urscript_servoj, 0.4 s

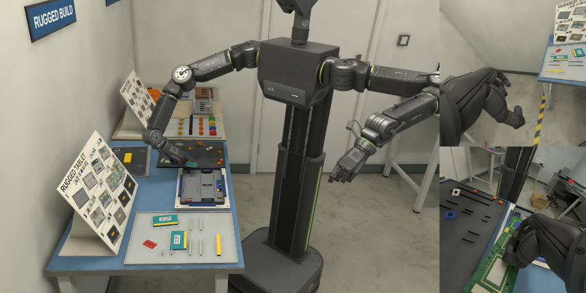R joints 66 45 -117 58 126 -79 -119, 371 -353 55, -29 -21 -93, -59 81 0, 10, tips 16 23 91, 15 53 92, 6 38 54, -8 36 48, -18 35 44. L joints 76 104 -91 124 86 -36 27, 400 374 307, 0 -31 -95, -100 0 0, 30, tips 13 -10 91, 13 -69 92, 5 -37 62, -8 -33 56, -18 -32 49. Torso joints 871. Base. Camera 1325 710 875, -67 -58 -46, -66 75 3
servoj([1.1505, 0.7828, -2.0343, 1.0141, 2.1954, -1.3762, -2.0757]) # right
rq_move(225) # right
set_thumb([0.016, 0.023, 0.091]) # right
set_index([0.015, 0.053, 0.092]) # right
set_middle([0.006, 0.038, 0.054]) # right
set_ring([-0.008, 0.036, 0.048]) # right
set_little([-0.018, 0.035, 0.044]) # right
servoj([1.3323, 1.8131, -1.5820, 2.1726, 1.4986, -0.6279, 0.4635]) # left
rq_move(161) # left
set_thumb([0.013, -0.010, 0.091]) # left
set_index([0.013, -0.069, 0.092]) # left
set_middle([0.005, -0.037, 0.062]) # left
set_ring([-0.008, -0.033, 0.056]) # left
set_little([-0.018, -0.032, 0.049]) # left
set_torso([0.871])
set_base([0.000, 0.000, 0.0000])

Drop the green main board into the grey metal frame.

servoj([1.1166, 0.8238, -1.9686, 1.0485, 2.3743, -1.2161, -1.7984]) # right
rq_move(255) # right
set_thumb([0.015, 0.028, 0.088]) # right
set_index([0.016, 0.047, 0.089]) # right
set_ring([-0.008, 0.036, 0.047]) # right
servoj([1.3331, 1.8139, -1.5807, 2.1732, 1.4999, -0.6296, 0.4631]) # left
rq_move(160) # left
set_thumb([0.014, -0.010, 0.091]) # left
set_base([0.000, 0.000, 0.0006])
